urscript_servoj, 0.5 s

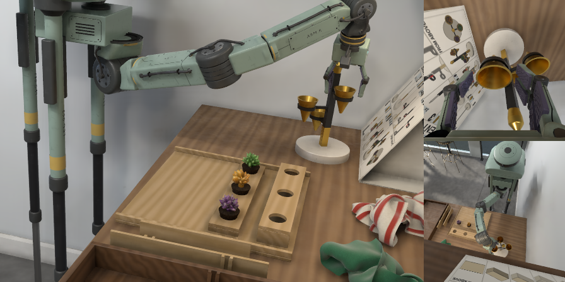R joints 30 105 -66 53 104 -106 -49, 858 44 227, 6 34 -94, -99 17 0, 75. Torso joints 619. Base. Camera 771 -1388 619, -17 91 -39, 97 22 9
servoj([0.5205, 1.8245, -1.1480, 0.9197, 1.8199, -1.8428, -0.8491])
rq_move(96)
set_torso([0.619])
set_base([0.000, 0.000, 0.0000])

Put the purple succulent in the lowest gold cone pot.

servoj([0.5420, 1.8537, -1.1229, 0.8831, 1.8239, -1.8884, -0.8761])
set_base([0.000, 0.000, -0.0001])
